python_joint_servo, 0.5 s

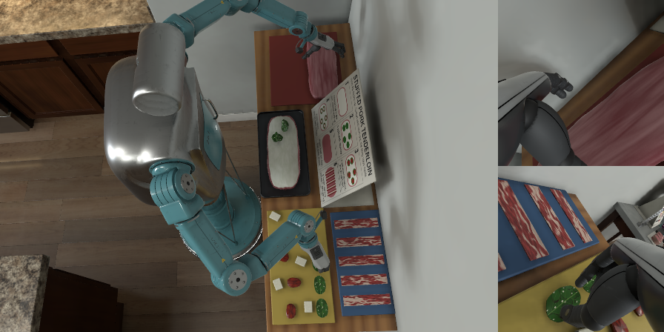R joints 29 50 -53 97 17 -91 112, 419 -404 898, 0 0 -100, 34 -94 0, 18, tips 15 24 124, 15 70 125, 6 44 74. L joints 78 48 -116 59 93 -17 12, 578 408 931, 0 0 -100, -99 10 0, 96, tips 15 32 111, 21 -125 112, 4 -125 113. Torso joints 452. Base. Camera 288 -636 2367, -4 39 -92, 99 -11 -9
right.servo_j([0.502, 0.874, -0.931, 1.686, 0.291, -1.580, 1.951])
right.gripper.move(0.018)
right.move_thumb(0.015, 0.024, 0.124)
right.move_index(0.015, 0.070, 0.125)
right.move_middle(0.006, 0.044, 0.074)
left.servo_j([1.366, 0.831, -2.031, 1.034, 1.620, -0.299, 0.208])
left.gripper.move(0.096)
left.move_thumb(0.015, 0.032, 0.111)
left.move_index(0.021, -0.125, 0.112)
left.move_middle(0.004, -0.125, 0.113)
torso.move(0.452)
base.move(0.000, 0.000, 0.000)

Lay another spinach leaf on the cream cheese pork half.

right.servo_j([0.486, 0.845, -0.939, 1.628, 0.266, -1.540, 1.962])
right.gripper.move(0.017)
right.move_index(0.015, 0.069, 0.125)
left.servo_j([1.366, 0.829, -2.030, 1.032, 1.620, -0.300, 0.208])
left.move_thumb(0.014, 0.032, 0.110)
